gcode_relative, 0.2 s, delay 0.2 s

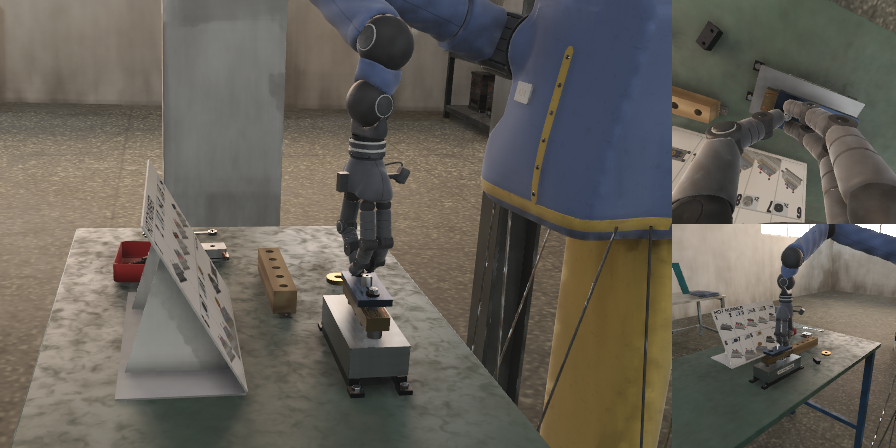R 618 184 155, 0 1 -100, -9 100 1, 0, tips 0 -11 175, 15 8 178, -15 11 178. Base. Camera 1184 1356 604, -39 -88 -29, -92 39 5

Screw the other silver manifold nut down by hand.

G91 G1 X-0.5 Y0.9 Z0.1 A0.1 B0.1 C-20.3 S0.3
M100 (middle) 0.0 -1.0 -0.9
